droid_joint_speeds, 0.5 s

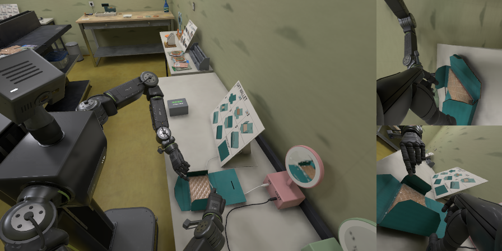R joints 65 47 -78 96 108 -33 -43, 542 -73 58, 14 35 -93, 33 87 37, 31, tips 13 9 91, 13 70 91, 5 36 63, -8 34 55, -18 33 50. L joints 96 54 -126 130 -12 -21 42, 454 69 68, 70 -19 -69, 9 98 -17, 48, tips 12 2 104, 12 -81 105, 5 -36 62, -8 -33 56, -18 -33 50. Torso joints 696. Base. Camera 429 -382 759, 5 74 -67, 100 -6 0

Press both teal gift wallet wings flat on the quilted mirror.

[0.03, -0.06, -0.05, 0.01, -0.09, 0.05, 0.11, 0.61, 0.000, 0.000, 0.000, 0.000, 0.000, 0.000, 0.000, 0.000, 0.000, 0.000, 0.000, 0.000, 0.000, 0.000, 0.000, 0.00, -0.07, 0.02, -0.02, 0.03, -0.02, 0.01, 0.32, 0.000, 0.014, 0.000, -0.002, -0.013, -0.001, 0.000, 0.000, 0.000, 0.000, 0.000, 0.000, 0.000, 0.000, 0.000, 0.000, 0.000, 0.000, 0.000]
